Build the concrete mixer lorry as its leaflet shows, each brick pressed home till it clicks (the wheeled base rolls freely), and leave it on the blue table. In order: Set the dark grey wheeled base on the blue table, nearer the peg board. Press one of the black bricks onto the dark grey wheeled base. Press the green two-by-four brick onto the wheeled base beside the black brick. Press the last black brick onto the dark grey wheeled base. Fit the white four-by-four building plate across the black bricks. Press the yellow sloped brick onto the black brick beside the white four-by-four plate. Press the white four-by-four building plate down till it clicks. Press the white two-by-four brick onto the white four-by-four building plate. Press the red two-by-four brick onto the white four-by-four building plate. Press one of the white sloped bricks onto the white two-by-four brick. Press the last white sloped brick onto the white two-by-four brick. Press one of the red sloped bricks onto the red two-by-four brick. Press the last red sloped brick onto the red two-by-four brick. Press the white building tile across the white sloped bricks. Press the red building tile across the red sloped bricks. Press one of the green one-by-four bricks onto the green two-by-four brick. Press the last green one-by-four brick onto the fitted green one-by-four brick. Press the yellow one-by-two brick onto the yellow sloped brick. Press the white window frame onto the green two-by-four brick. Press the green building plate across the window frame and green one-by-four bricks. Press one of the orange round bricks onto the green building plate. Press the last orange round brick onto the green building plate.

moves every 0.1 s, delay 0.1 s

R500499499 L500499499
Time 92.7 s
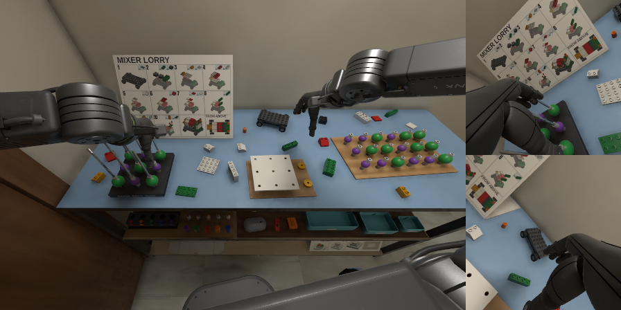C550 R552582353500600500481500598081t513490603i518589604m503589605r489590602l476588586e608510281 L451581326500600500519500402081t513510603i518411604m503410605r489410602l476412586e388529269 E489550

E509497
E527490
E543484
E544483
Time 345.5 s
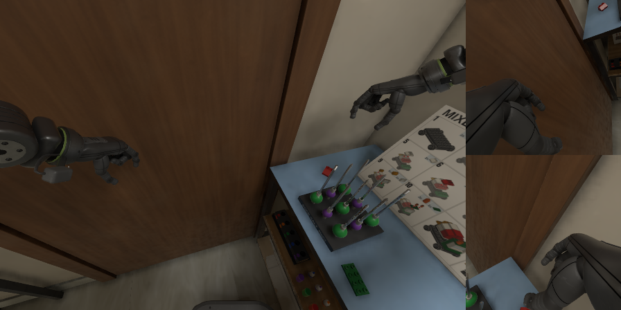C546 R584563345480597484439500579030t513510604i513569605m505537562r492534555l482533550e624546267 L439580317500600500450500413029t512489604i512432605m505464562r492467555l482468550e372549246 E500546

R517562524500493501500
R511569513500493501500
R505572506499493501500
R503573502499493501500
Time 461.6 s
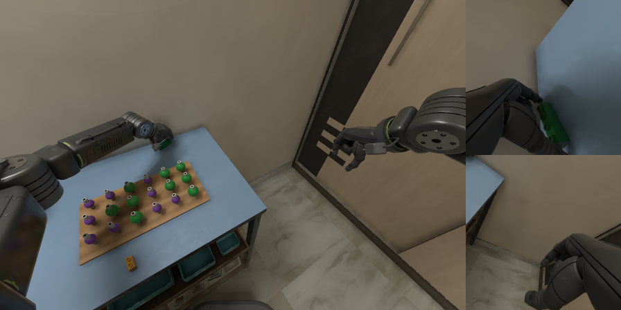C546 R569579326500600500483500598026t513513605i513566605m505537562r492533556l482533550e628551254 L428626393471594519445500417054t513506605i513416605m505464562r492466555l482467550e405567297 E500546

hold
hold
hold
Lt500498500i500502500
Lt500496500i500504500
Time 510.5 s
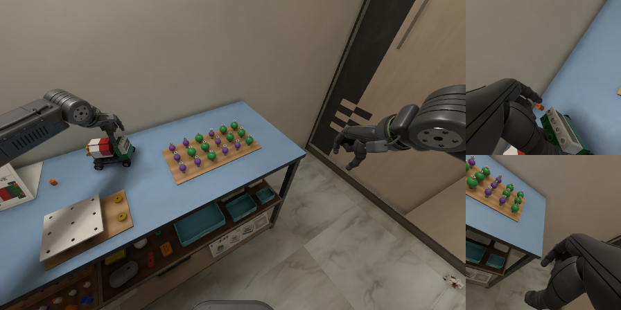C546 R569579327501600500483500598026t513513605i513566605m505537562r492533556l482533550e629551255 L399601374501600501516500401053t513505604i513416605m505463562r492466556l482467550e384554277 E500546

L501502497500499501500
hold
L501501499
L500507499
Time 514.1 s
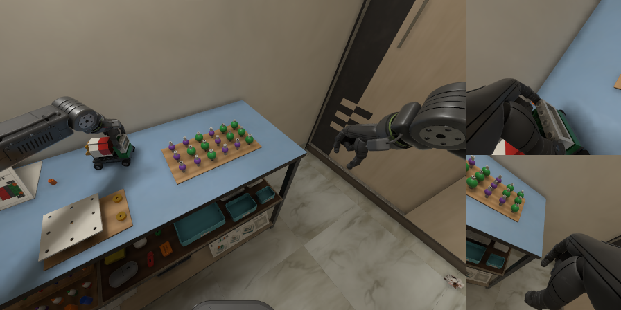C546 R569578327501600500483501598026t513513605i513566605m505537562r492533556l482533550e629550255 L400605373500600500517500401039t513495605i513424605m505462553r492465548l482466544e384554277 E500546

hold
hold
hold
L498502498499499499500
L496504498499498498500
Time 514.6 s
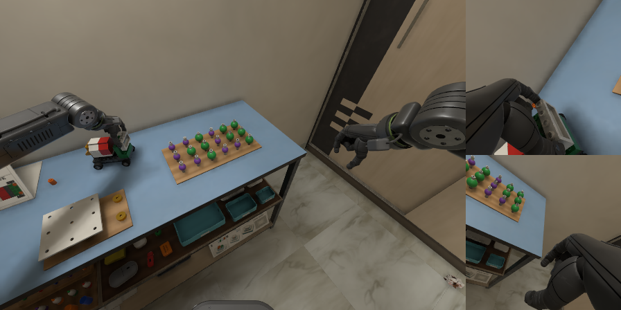C546 R569578327501600500483501598026t513513605i513566605m505537562r492533556l482533550e628550255 L401603374500600500517500401039t513495605i513424605m505462553r492465548l482466544e384553278 E500546

L495506498
L495506498500499498500
L496505498
L497503498
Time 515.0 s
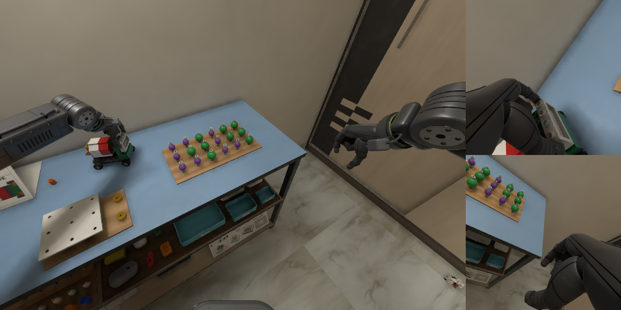C546 R569578327501600500483500598026t513513605i513566605m505537562r492533556l482533550e628550255 L400605373502600499518499402039t513495605i513424605m505462553r492465548l482466544e384554278 E500546

L498502499t503480498r500499499l500499499
L499501499
L500502499
L500502499
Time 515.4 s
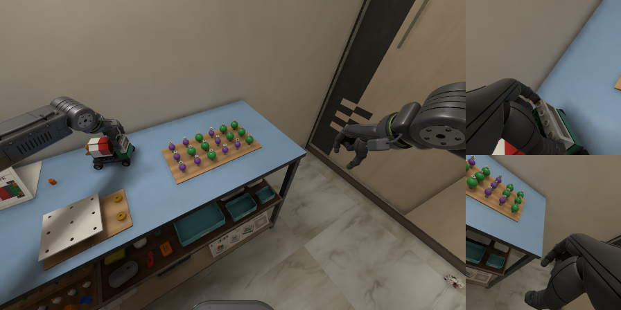C546 R569578327501600500483500598026t513513605i513566605m505537562r492533556l482533550e628550255 L399606373502600500518499402039t513495605i513424605m505462553r492465548l482466543e384554277 E500546

L500504499t500479498r500499499
L501505499
hold
hold
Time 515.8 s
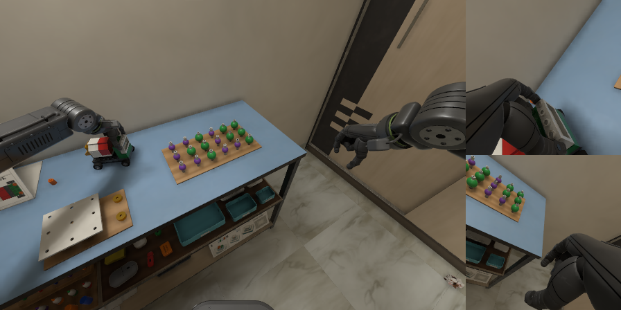C546 R569578327501600500483500598026t513513605i513566605m505537562r492533556l482533550e628550255 L399607373502600500518499402039t514495605i513425605m505462553r492464547l482465543e384555278 E500546

hold
hold
hold
L499503499t501476497i501525497
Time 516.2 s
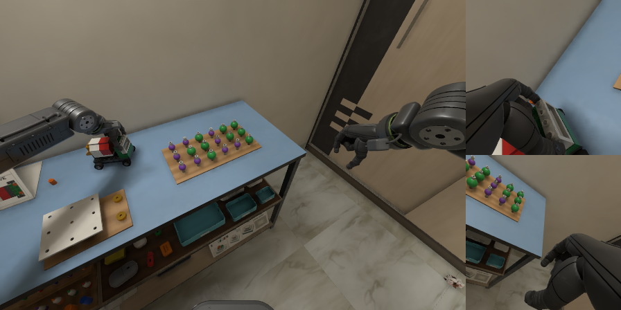C546 R569578327500600500483500598026t513513605i513566605m505537562r492533556l482533550e628550255 L400607374502600500518500402039t513495605i513424605m505462553r492464547l482465543e384555278 E500546

L499504499t502470495i502531495
L499506499t502469495i502532495
L499507498
L499509498t503468494
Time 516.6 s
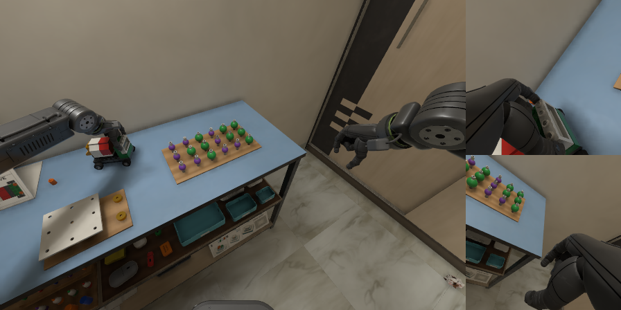C546 R569578327500600500483500598026t513513605i513566605m505537562r492533556l482533550e628550255 L399608374502600500518500402039t513495605i512425605m505462553r492464547l482465543e384555278 E500546

L499510499
L499509499
hold
hold
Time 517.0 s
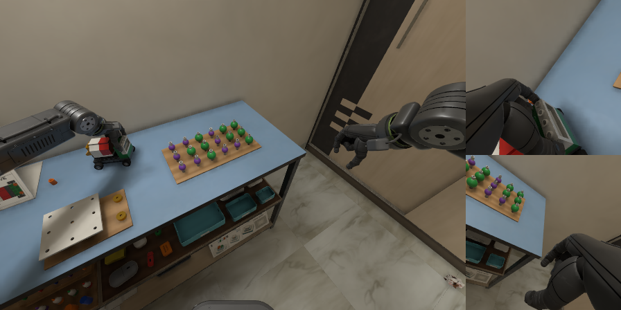C546 R568578327500600500483500598026t513513605i513566605m505537562r492533556l482533550e628550256 L399608374502600500518500402039t513494604i512425605m505462553r492464547l482465543e384556278 E500546

hold
Ri500501500
Rt500495501i500507501
Rt500489501i500512501
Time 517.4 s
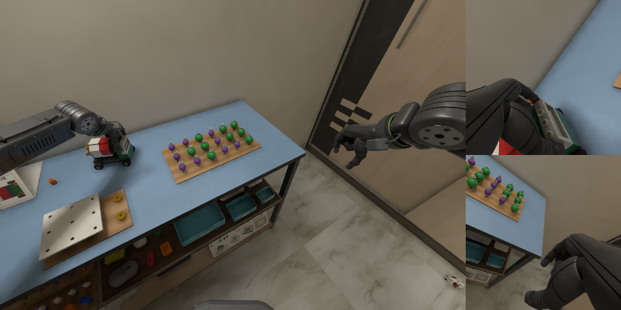C546 R568578327500600500483500598026t513513605i513566605m505537562r492533556l482533550e628550256 L399609374502600500518500402039t513495604i512425605m505462553r492464547l482465543e384556279 E500546

Rt500481499i500519499
Rt500482498i500517498
hold
hold
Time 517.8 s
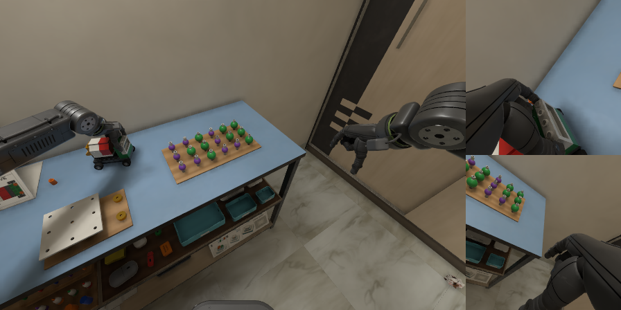C546 R568578327500600500483500598055t513494604i512587604m505537562r492533556l482533550e628550256 L399609374502600500518500402039t513495604i512425605m505462553r492464547l482465543e384556279 E500546

Rt500497500
hold
R490505499500498501500t500506501i500496501 L499505499t501484499i502516500
R475514497499493504500t500504501 L499501499t499500500i500500501
R460523495499489506500t500505501 L499499499t500501500i500499500
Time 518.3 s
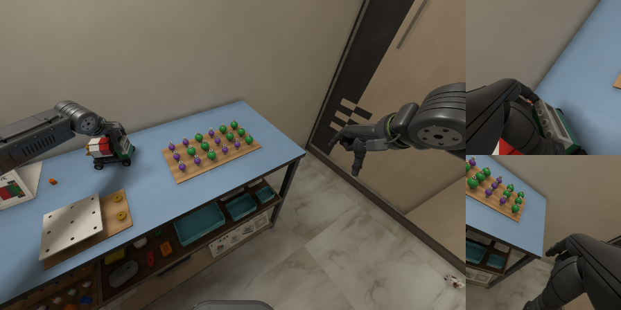C546 R567578327500600500482500598056t513493604i513587604m505537562r492533556l482533550e628551256 L399608374502600500518500402039t513495604i512424605m505462553r492464547l482465543e384556279 E500546

R452529494498486508500t500503501i500496501 Lt500502500i500499500
R449531493498485508500t500508501i500492502m500500499r500500498l500500499 L500497498t500502500i500499500
R448532492498484508500t500502500i500496501m499500500r500500499l501500500e490510527 L500496498t500502500i500498500
R449531492497485508500t500505501i500494501m500500498r500501498l500500499 L500492498t500508500i500492500m500501503r500501503l500500502
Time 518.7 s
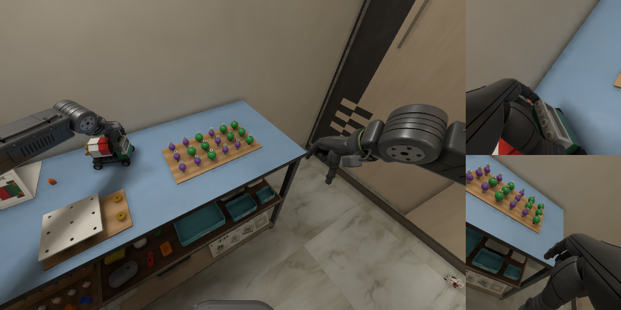C546 R553587325493600497468501595047t513499605i513580606m505537562r492534555l482533550e627553261 L400608373502600500518499402044t513498604i512422605m505462553r492464547l482465543e384555278 E500546

R451530493497486508500m500500497r500500498l501500498 L500484499m500500505l500501503
R457527494497487507500t500497499i500503499m500500501r500500501l500500501 L503474495500501500500i500496500m500500505r500502506l500502505
R464523495498489507500t500496499m500500502l500500501 L509462487500503500500t500501500i500501500m500500505r500501504
R474517496499492505500 L518459475500506501500m500500504r500500503l500500503
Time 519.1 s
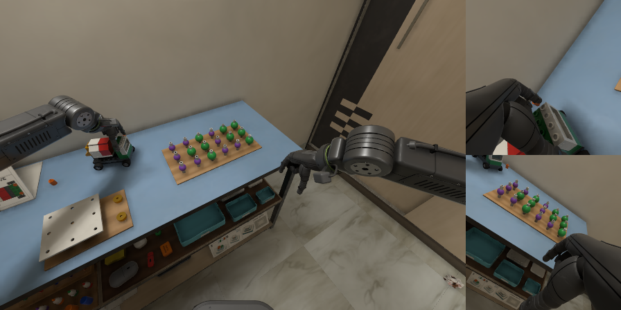C546 R538597323486599492454501589046t513499605i513579606m505537561r492534554l482533549e623557270 L400604373502600500518499402054t512506604i512415605m505463558r492465551l482467546e384554277 E500546

R484510496 L526462464500508501500m500501504r500500502l500500501
L532469455500510501500l501500501
L536475450500511500500r500500502l501500501
L538478447499511500500
